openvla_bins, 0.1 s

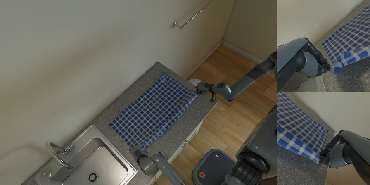R 437 1 1396, 1 39 92, -74 -62 27, 0, tips 15 42 125, 24 51 125, 6 53 126, -13 47 121. L -7 372 1227, -3 34 94, 62 74 -25, 0, tips 13 -44 123, 23 -47 124, 6 -51 126, -13 -47 121. Camera 2276, -11 -50 -86

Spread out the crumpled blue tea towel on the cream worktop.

138 141 134 127 131 128 0 128 128 128 128 128 128 128 128 128 128 128 128 137 140 134 126 130 127 0 128 128 128 128 128 128 128 128 128 128 128 128
